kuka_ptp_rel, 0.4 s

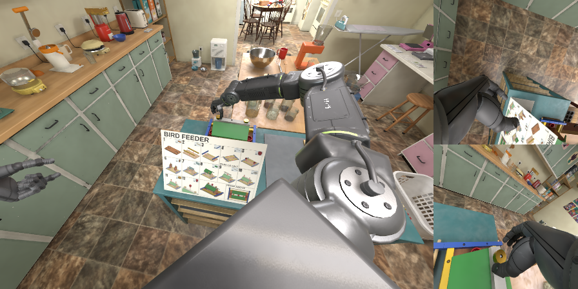R joints 95 60 -122 82 77 -29 30, 601 -388 180, 0 0 -100, 100 5 0, 44, tips 13 11 104, 17 68 105, 4 68 105, -11 68 102, -23 69 92. L joints 118 65 -119 108 117 -59 135, 505 202 355, 22 -89 -40, 2 -41 91, 25, tips 13 -13 105, 13 -66 106, 6 -37 62, -8 -34 56, -18 -33 50. Torso joints 884. Base. Head -35 52. Camera 116 -43 687, 50 -35 -79, -57 -82 0

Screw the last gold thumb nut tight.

R: PTP_REL {A1 -0.06, A2 0.03, A3 0.16, A4 -0.06, A5 1.04, A6 0.00, A7 -1.83}
R: GRIP(44.3)
L: GRIP(25.4)
